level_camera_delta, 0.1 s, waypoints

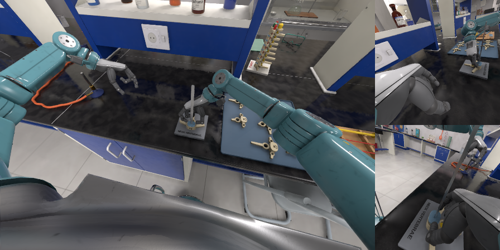R 17 461 329, -6 91 -41, -96 5 26, 23, tips 16 21 106, 17 72 108, 6 45 64. L -258 361 448, 32 88 -35, -74 1 -67, 32, tips 15 -15 124, 15 -79 126, 6 -43 74. Base. Head 13 55. Camera 506, 0 82 57, 100 0 0

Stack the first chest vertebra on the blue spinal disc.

R516470535500500500506t499496501i499505500m500498507 L471501506500501501501t500501500i500500500m500500500 B500500500
